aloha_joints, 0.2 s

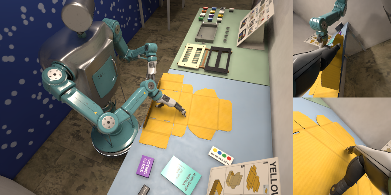R joints 66 13 -77 95 16 -85 76, 545 -3 781, 6 0 -100, 100 0 6, 96, tips 17 -37 106, 25 131 110, 4 136 117. L joints 3 21 4 135 59 -89 -38, 365 171 806, 8 -16 -98, -45 88 -18, 28, tips 55 -104 74, 26 -141 100, 7 -152 103. Torso joints 230. Base. Camera 728 -561 1590, -33 57 -75, 91 39 -11
[0.047, 0.366, 0.062, 2.351, 1.029, -1.546, -0.668, 0.29, 0.055, -0.104, 0.074, 0.026, -0.141, 0.100, 0.007, -0.152, 0.103, 1.148, 0.231, -1.351, 1.653, 0.286, -1.486, 1.327, 1.00, 0.017, -0.037, 0.106, 0.025, 0.131, 0.110, 0.004, 0.136, 0.117, 0.230, 0.000, 0.000, 0.000]

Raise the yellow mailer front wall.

[0.099, 0.373, 0.040, 2.302, 1.016, -1.551, -0.659, 0.30, 0.056, -0.104, 0.074, 0.027, -0.143, 0.098, 0.001, -0.156, 0.099, 1.140, 0.234, -1.361, 1.652, 0.271, -1.476, 1.333, 1.00, 0.015, -0.037, 0.106, 0.025, 0.131, 0.110, 0.005, 0.132, 0.119, 0.230, 0.000, 0.000, 0.000]
